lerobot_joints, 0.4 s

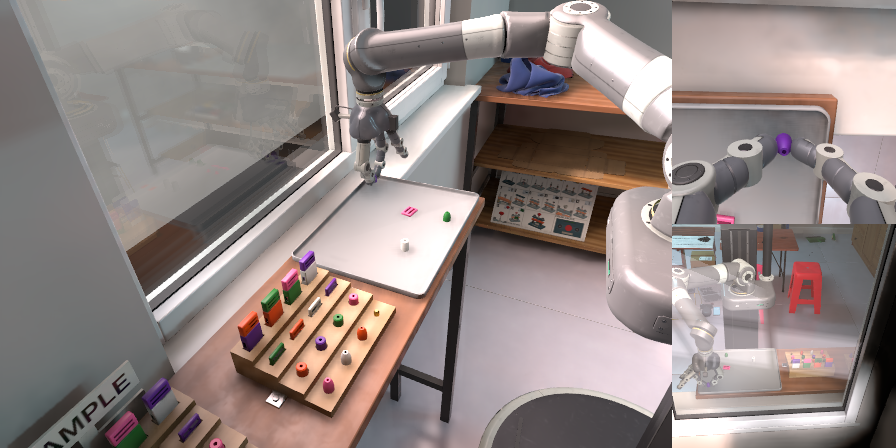R joints 61 77 85 86 135 -105 -28, 650 -195 44, 0 -2 -100, -9 -100 2, 11, tips 0 -18 176, 30 116 164, 0 16 178, -30 114 166. Torso joints 730. Camera 271 692 552, 40 -72 -56, -90 -44 -8
{"j1.pos": 61.5, "j2.pos": 77.3, "j3.pos": 85.2, "j4.pos": 86.3, "j5.pos": 135.0, "j6.pos": -104.8, "j7.pos": -28.0, "grip.pos": 7, "thumb_x.pos": 0.0, "thumb_y.pos": -17.9, "thumb_z.pos": 176.1, "index_x.pos": 30.3, "index_y.pos": 116.4, "index_z.pos": 163.6, "middle_x.pos": 0.0, "middle_y.pos": 15.9, "middle_z.pos": 178.3, "ring_x.pos": -30.3, "ring_y.pos": 113.9, "ring_z.pos": 166.0, "t1.pos": 730.0}

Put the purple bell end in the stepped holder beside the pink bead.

{"j1.pos": 62.2, "j2.pos": 75.1, "j3.pos": 85.5, "j4.pos": 92.4, "j5.pos": 136.1, "j6.pos": -103.2, "j7.pos": -23.2, "grip.pos": 0, "thumb_x.pos": 0.0, "thumb_y.pos": -15.3, "thumb_z.pos": 175.3, "index_x.pos": 30.3, "index_y.pos": 116.0, "index_z.pos": 163.9, "middle_x.pos": 0.0, "middle_y.pos": 11.3, "middle_z.pos": 176.6, "ring_x.pos": -30.3, "ring_y.pos": 119.4, "ring_z.pos": 161.1, "t1.pos": 728.2}
